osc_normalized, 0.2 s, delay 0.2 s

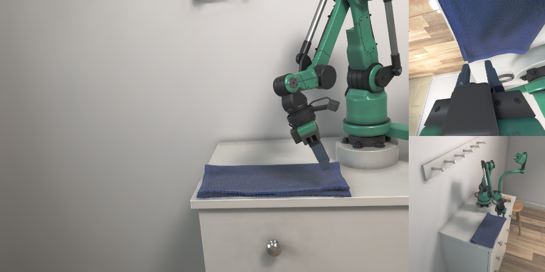R 207 50 67, -28 27 -92, -71 -71 0, 28. Camera 892 661 402, -52 -81 -28, -82 56 -10

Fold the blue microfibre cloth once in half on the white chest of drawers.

[0.038, -0.144, 0.137, 0.000, 0.000, 0.000, -0.80]
